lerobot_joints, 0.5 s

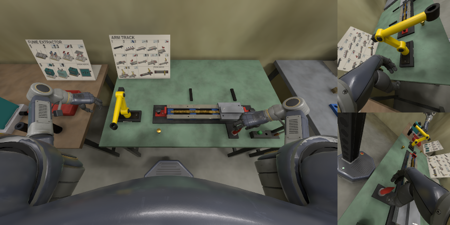R joints 89 43 -70 73 75 -104 -109, 333 -409 110, 0 0 -100, 2 100 0, 45, tips 15 17 124, 24 76 125, 7 77 126, -10 40 66, -21 39 59. L joints 74 47 -58 64 75 -89 -84, 443 428 133, -1 1 -100, -50 86 1, 32, tips 15 -23 125, 23 -70 125, 6 -70 126, -10 -40 66, -21 -39 59. Torso joints 753. Base. Head 0 62. Camera 97 0 745, 47 0 -88, 0 -100 0
{"right_j1.pos": 88.6, "right_j2.pos": 43.3, "right_j3.pos": -70.5, "right_j4.pos": 73.2, "right_j5.pos": 74.9, "right_j6.pos": -104.1, "right_j7.pos": -108.5, "right_grip.pos": 46, "right_thumb_x.pos": 14.7, "right_thumb_y.pos": 16.9, "right_thumb_z.pos": 124.4, "right_index_x.pos": 23.8, "right_index_y.pos": 76.2, "right_index_z.pos": 125.4, "right_middle_x.pos": 6.6, "right_middle_y.pos": 76.9, "right_middle_z.pos": 125.6, "right_ring_x.pos": -9.9, "right_ring_y.pos": 40.2, "right_ring_z.pos": 65.7, "right_little_x.pos": -21.5, "right_little_y.pos": 38.8, "right_little_z.pos": 59.4, "left_j1.pos": 74.4, "left_j2.pos": 47.2, "left_j3.pos": -58.0, "left_j4.pos": 63.9, "left_j5.pos": 75.0, "left_j6.pos": -89.0, "left_j7.pos": -83.8, "left_grip.pos": 34, "left_thumb_x.pos": 15.1, "left_thumb_y.pos": -22.6, "left_thumb_z.pos": 124.8, "left_index_x.pos": 23.5, "left_index_y.pos": -69.9, "left_index_z.pos": 125.2, "left_middle_x.pos": 6.2, "left_middle_y.pos": -70.1, "left_middle_z.pos": 125.7, "left_ring_x.pos": -10.0, "left_ring_y.pos": -40.2, "left_ring_z.pos": 66.0, "left_little_x.pos": -21.2, "left_little_y.pos": -39.0, "left_little_z.pos": 59.4, "t1.pos": 752.7, "forward.pos": 0.0, "left.pos": 0.0, "turn_left.pos": 0.0, "pan.pos": 0.0, "tilt.pos": 62.0}

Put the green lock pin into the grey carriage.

{"right_j1.pos": 91.0, "right_j2.pos": 48.4, "right_j3.pos": -63.5, "right_j4.pos": 66.4, "right_j5.pos": 77.9, "right_j6.pos": -103.3, "right_j7.pos": -103.8, "right_grip.pos": 47, "right_thumb_x.pos": 14.5, "right_thumb_y.pos": 17.0, "right_thumb_z.pos": 124.4, "right_index_x.pos": 23.7, "right_index_y.pos": 75.9, "right_index_z.pos": 125.3, "right_middle_x.pos": 6.6, "right_middle_y.pos": 76.8, "right_middle_z.pos": 125.7, "right_ring_x.pos": -10.0, "right_ring_y.pos": 40.2, "right_ring_z.pos": 65.0, "right_little_x.pos": -21.3, "right_little_y.pos": 38.8, "right_little_z.pos": 59.5, "left_j1.pos": 74.3, "left_j2.pos": 47.2, "left_j3.pos": -58.0, "left_j4.pos": 63.9, "left_j5.pos": 75.0, "left_j6.pos": -89.0, "left_j7.pos": -83.8, "left_grip.pos": 34, "left_thumb_x.pos": 15.1, "left_thumb_y.pos": -22.5, "left_thumb_z.pos": 124.7, "left_index_x.pos": 23.5, "left_index_y.pos": -69.9, "left_index_z.pos": 125.3, "left_middle_x.pos": 6.2, "left_middle_y.pos": -70.0, "left_middle_z.pos": 125.8, "left_ring_x.pos": -10.0, "left_ring_y.pos": -40.4, "left_ring_z.pos": 66.0, "left_little_x.pos": -20.9, "left_little_y.pos": -38.8, "left_little_z.pos": 59.4, "t1.pos": 752.7, "forward.pos": -0.1, "left.pos": 0.0, "turn_left.pos": 0.0, "pan.pos": 0.0, "tilt.pos": 62.0}
